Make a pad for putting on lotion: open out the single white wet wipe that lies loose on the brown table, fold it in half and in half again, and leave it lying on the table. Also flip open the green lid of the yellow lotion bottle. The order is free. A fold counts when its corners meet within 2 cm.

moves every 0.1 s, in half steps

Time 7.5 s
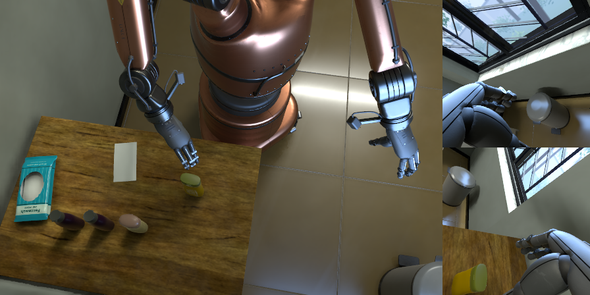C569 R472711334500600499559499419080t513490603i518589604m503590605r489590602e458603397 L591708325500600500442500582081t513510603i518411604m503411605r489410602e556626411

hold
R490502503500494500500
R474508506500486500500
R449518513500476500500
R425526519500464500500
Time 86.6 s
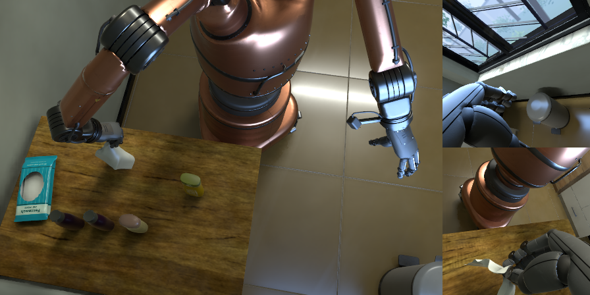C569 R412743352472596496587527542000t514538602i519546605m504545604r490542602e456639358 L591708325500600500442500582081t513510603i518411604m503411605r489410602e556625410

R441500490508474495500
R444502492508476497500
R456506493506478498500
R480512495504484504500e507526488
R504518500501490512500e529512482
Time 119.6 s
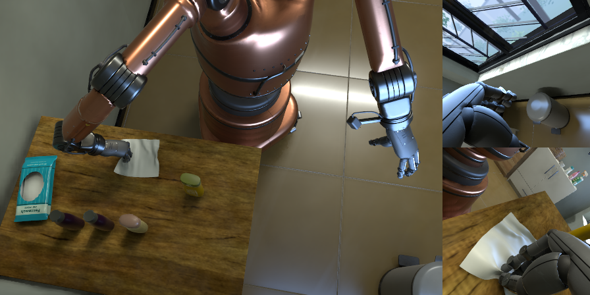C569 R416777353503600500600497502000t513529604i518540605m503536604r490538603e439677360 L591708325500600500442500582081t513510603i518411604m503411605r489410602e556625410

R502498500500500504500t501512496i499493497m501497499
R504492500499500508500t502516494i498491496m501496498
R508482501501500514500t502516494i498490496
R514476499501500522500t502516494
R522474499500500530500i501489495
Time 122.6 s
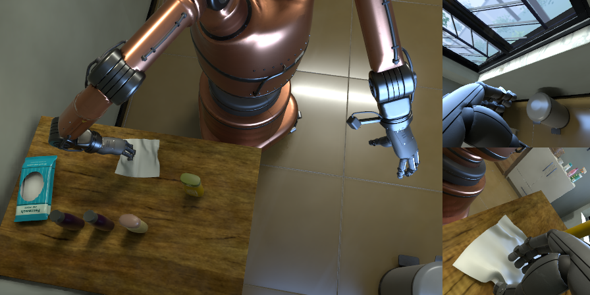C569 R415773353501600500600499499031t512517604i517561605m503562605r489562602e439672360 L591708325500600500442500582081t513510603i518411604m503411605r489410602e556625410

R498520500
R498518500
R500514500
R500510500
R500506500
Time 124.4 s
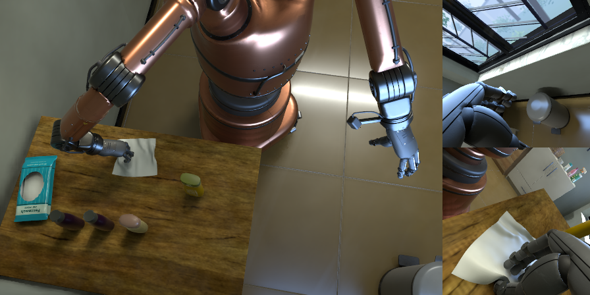C569 R415777353502600500600498499017t512518604i517547606m503548605r489546603e438676361 L591708325500600500442500582081t513510603i518411604m503411605r489410602e556625410

Ri500494499m500495500r500494499
Ri500493498m500495500r500494499
Rm500495500
Rm500495500
Rt500504500i500501501m500499500
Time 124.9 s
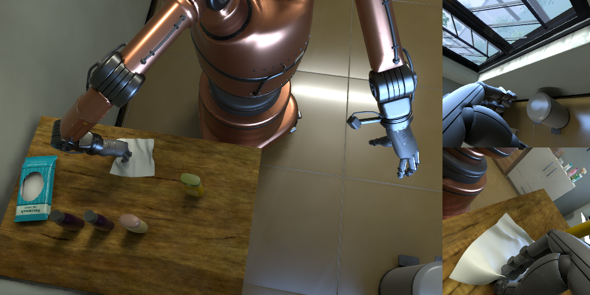C569 R415777353502600500600498499008t512519604i517539604m503541605r489539602e437676361 L591708325500600500442500582081t513510603i518411604m503411605r489410602e556625410

Rt501510499i500499500m500499499
Rt501516497i500495498m500498498
Rt501519495i499492496m500496498
Rt501514496
Rt501513496i499493497m501496499
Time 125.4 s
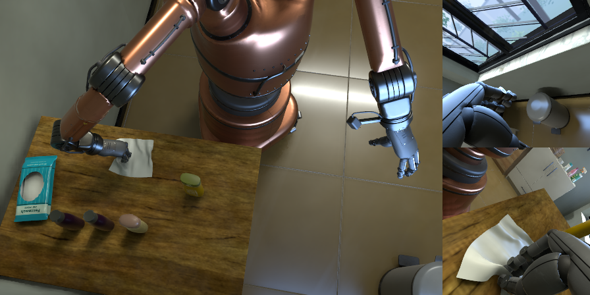C569 R415777353502600500600498499000t513527604i517538604m503539604r489538602e437677361 L591708325500600500442500582081t513510603i518411604m503411605r489410602e556625410

Rm501496499
hold
Rt501514496
Ri499492496m500496498
hold
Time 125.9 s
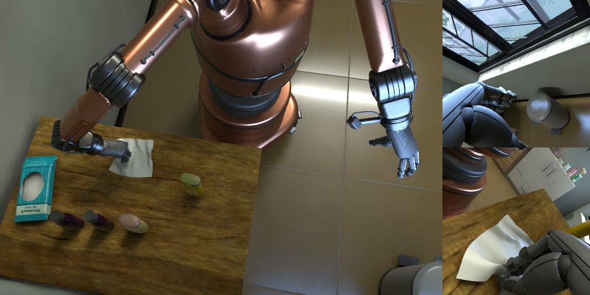C569 R415777353502600500600498499000t513527604i519538604m504538605r489538602e438677361 L591708325500600500442500582081t513510603i518411604m503411605r489410602e556625410

Rm500495498
Rt501515496i497493497
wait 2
Rt501515495
hold
Rt502521492i496490495m501494497
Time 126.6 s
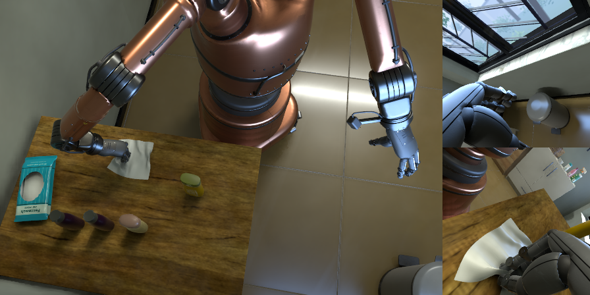C569 R415777353502600500600498499000t513528604i520538604m503538605r489538602e437676361 L591708325500600500442500582081t513510603i518411604m503411605r489410602e556625410

R502500500t502524490i495488494
R502498500m501493496
Rt503524490i497486493
R500496500
hold
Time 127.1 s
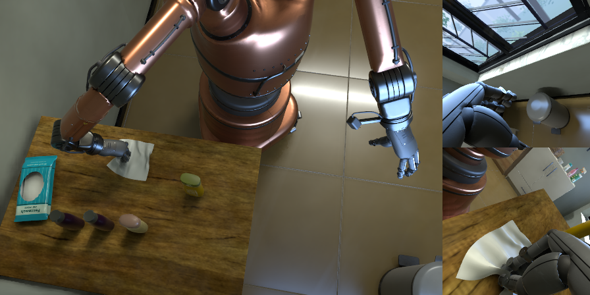C569 R415777353502600500600498499000t513528604i518538604m504537605r489538602e438676361 L591708325500600500442500582081t513510603i518411604m503411605r489410602e556625410

R498494500
R498492500
R500490500
R500486500
R500486500
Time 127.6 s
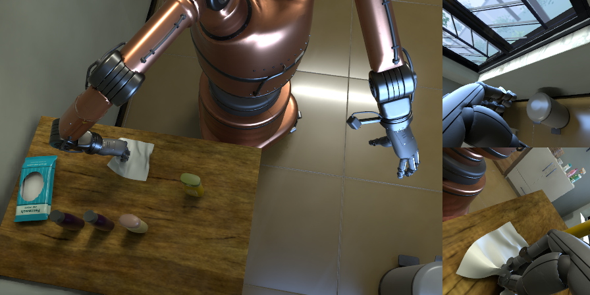C569 R415775353502600500600498499000t512528604i518538604m504538605r489538602e438674360 L591708325500600500442500582081t513510603i518411604m503411605r489410602e556625410

R500486502
R500488502
hold
hold
hold
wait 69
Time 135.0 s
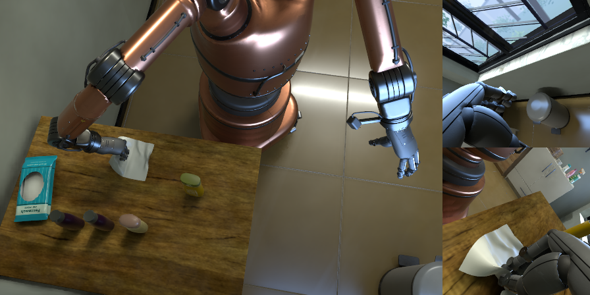C569 R415773353502600500600498499000t512528604i518539604m504538605r489538602e438672360 L591708325500600500442500582081t513510603i518411604m503411605r489410602e556625410

hold
hold
hold
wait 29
R504498500501500508500
R508494499505500518500
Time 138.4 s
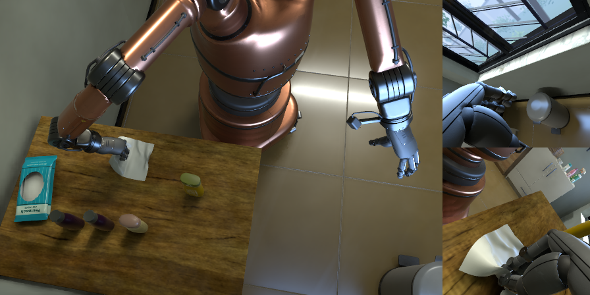C569 R415773353500600500600500499000t512528604i518539604m504538605r489538602e439671359 L591708325500600500442500582081t513510603i518411604m503411605r489410602e556625410

R516492495508500531500
R520490495509500541500
R522490496509500547500
R520492495511500549500
R520496495511500549500
